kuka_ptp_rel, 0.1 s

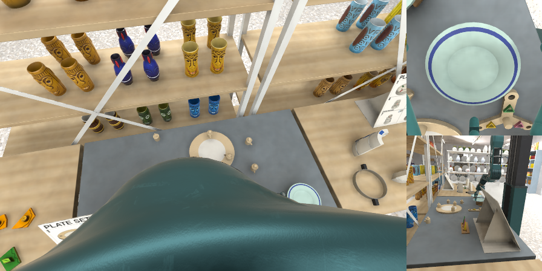R joints 86 -12 97 17 -49 152, 125 -288 68, 0 0 -100, -42 91 0, 148, tips 0 -100 142, 87 50 142, -87 50 142. Torso joints 840. Base. Camera 92 -11 934, 44 -8 -89, -17 -99 0

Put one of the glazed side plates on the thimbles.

PTP_REL {A1 -0.04, A2 0.02, A3 -0.87, A4 0.22, A5 0.84, A6 -0.31}
SET_thumb({thumb_x 0.0, thumb_y 1.5, thumb_z 1.6})
